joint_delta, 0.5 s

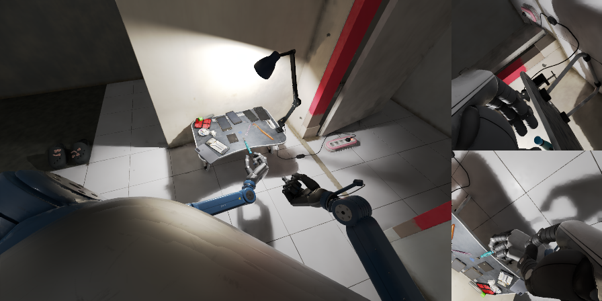R joints 11 32 -36 116 51 -50 158, 635 13 459, 48 88 4, 2 4 -100, 0, tips 46 111 135, 41 156 173, 7 57 91, -14 54 83, -31 53 78. L joints 13 15 -44 68 -93 -44 32, 795 219 251, 74 68 0, -68 74 -1, 28, tips 21 -41 177, 34 -90 178, 9 -90 178, -14 -57 94, -30 -55 85. Torso joints 5. Camera 123 36 1115, 57 31 -76, 47 -88 0

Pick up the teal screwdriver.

Rt500501500i500500500m500500500r500500500l500500500 L528504504465503517524498t500497500i500500500m500500501r499500500l500500500
